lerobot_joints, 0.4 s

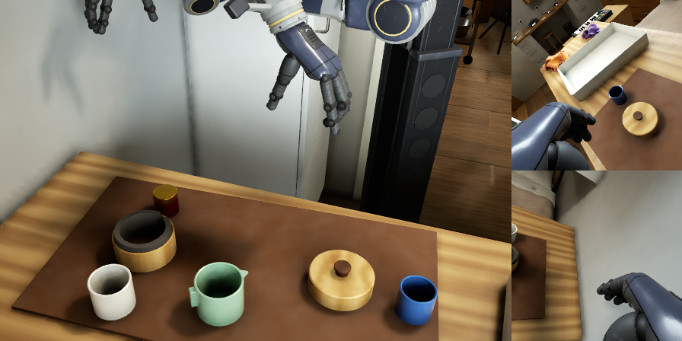R joints 4 78 -37 82 43 -101 24, 555 9 310, 2 7 -100, 90 44 5, 96, tips 15 -12 123, 21 106 124, 4 106 125, -13 107 122, -28 104 102. L joints -45 89 64 113 -127 -92 56, 313 352 257, 9 2 -100, 66 -75 4, 92, tips 15 12 123, 19 -106 124, 4 -84 123, -13 -91 122, -28 -98 105. Torso joints 580. Camera 583 1025 676, -22 -78 -59, -96 27 0
{"right_j1.pos": 4.0, "right_j2.pos": 77.7, "right_j3.pos": -36.6, "right_j4.pos": 82.2, "right_j5.pos": 42.8, "right_j6.pos": -101.4, "right_j7.pos": 23.9, "right_grip.pos": 100, "right_thumb_x.pos": 14.9, "right_thumb_y.pos": -11.9, "right_thumb_z.pos": 123.1, "right_index_x.pos": 21.1, "right_index_y.pos": 105.6, "right_index_z.pos": 124.2, "right_middle_x.pos": 3.9, "right_middle_y.pos": 106.2, "right_middle_z.pos": 125.3, "right_ring_x.pos": -12.6, "right_ring_y.pos": 106.7, "right_ring_z.pos": 121.6, "right_little_x.pos": -28.2, "right_little_y.pos": 104.3, "right_little_z.pos": 102.2, "left_j1.pos": -44.6, "left_j2.pos": 89.0, "left_j3.pos": 63.6, "left_j4.pos": 113.3, "left_j5.pos": -127.3, "left_j6.pos": -91.8, "left_j7.pos": 55.7, "left_grip.pos": 96, "left_thumb_x.pos": 15.0, "left_thumb_y.pos": 12.0, "left_thumb_z.pos": 123.1, "left_index_x.pos": 19.2, "left_index_y.pos": -105.5, "left_index_z.pos": 124.2, "left_middle_x.pos": 3.8, "left_middle_y.pos": -84.3, "left_middle_z.pos": 122.8, "left_ring_x.pos": -12.7, "left_ring_y.pos": -90.8, "left_ring_z.pos": 122.4, "left_little_x.pos": -27.7, "left_little_y.pos": -97.9, "left_little_z.pos": 105.3, "t1.pos": 580.0}

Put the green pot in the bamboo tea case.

{"right_j1.pos": 4.0, "right_j2.pos": 77.6, "right_j3.pos": -36.6, "right_j4.pos": 82.2, "right_j5.pos": 42.8, "right_j6.pos": -101.4, "right_j7.pos": 23.9, "right_grip.pos": 100, "right_thumb_x.pos": 14.9, "right_thumb_y.pos": -11.9, "right_thumb_z.pos": 123.1, "right_index_x.pos": 21.1, "right_index_y.pos": 105.6, "right_index_z.pos": 124.3, "right_middle_x.pos": 3.9, "right_middle_y.pos": 106.2, "right_middle_z.pos": 125.3, "right_ring_x.pos": -12.6, "right_ring_y.pos": 106.7, "right_ring_z.pos": 121.6, "right_little_x.pos": -28.2, "right_little_y.pos": 104.3, "right_little_z.pos": 102.2, "left_j1.pos": -44.6, "left_j2.pos": 89.0, "left_j3.pos": 63.6, "left_j4.pos": 113.3, "left_j5.pos": -127.3, "left_j6.pos": -91.8, "left_j7.pos": 55.7, "left_grip.pos": 75, "left_thumb_x.pos": 15.0, "left_thumb_y.pos": 11.9, "left_thumb_z.pos": 123.1, "left_index_x.pos": 15.7, "left_index_y.pos": -105.6, "left_index_z.pos": 124.2, "left_middle_x.pos": 5.8, "left_middle_y.pos": -43.3, "left_middle_z.pos": 78.8, "left_ring_x.pos": -9.7, "left_ring_y.pos": -39.8, "left_ring_z.pos": 70.4, "left_little_x.pos": -21.9, "left_little_y.pos": -39.3, "left_little_z.pos": 63.0, "t1.pos": 580.0}
